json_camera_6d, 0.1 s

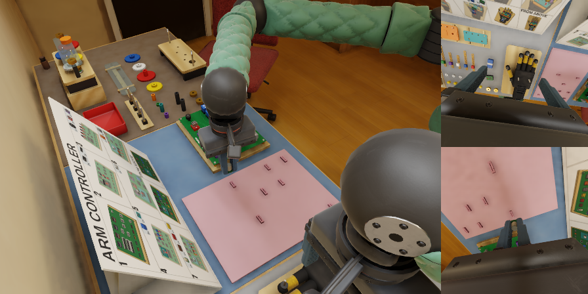R 19 45 734, 6 71 70, -92 30 -23, 12. L 143 177 371, 6 70 71, -46 -61 65, 110. Camera 628, -6 -70 -71
{"right": {"position": [0.019, 0.045, 0.734], "rotation": [0.377, 0.639, -0.671, -0.925, 0.303, -0.231], "gripper": 0.012}, "left": {"position": [0.143, 0.177, 0.371], "rotation": [-0.887, 0.363, -0.286, -0.459, -0.609, 0.647], "gripper": 0.110}}

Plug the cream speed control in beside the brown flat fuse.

{"right": {"position": [0.016, 0.002, 0.771], "rotation": [0.402, 0.636, -0.659, -0.914, 0.322, -0.246], "gripper": 0.007}, "left": {"position": [0.143, 0.177, 0.370], "rotation": [-0.887, 0.363, -0.286, -0.458, -0.611, 0.646], "gripper": 0.110}}
